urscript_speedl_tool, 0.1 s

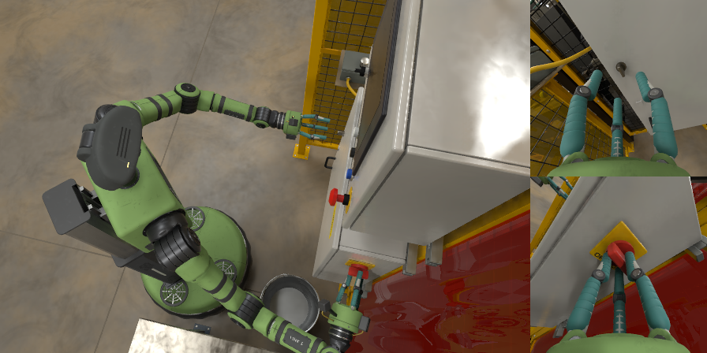R 226 1113 135, 35 -3 94, 15 -98 -9, 23. L 180 1235 665, 98 0 -22, -22 1 -98, 56. Camera 2163, -3 93 36, 100 3 0

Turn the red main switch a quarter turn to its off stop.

speedl(in_tool([-0.005, -0.002, 0.000, -0.06, 0.01, -0.34]), a=5) # right
rq_move(255) # right
speedl(in_tool([0.000, 0.000, 0.000, 0.00, 0.00, 0.00]), a=5) # left
rq_move(114) # left
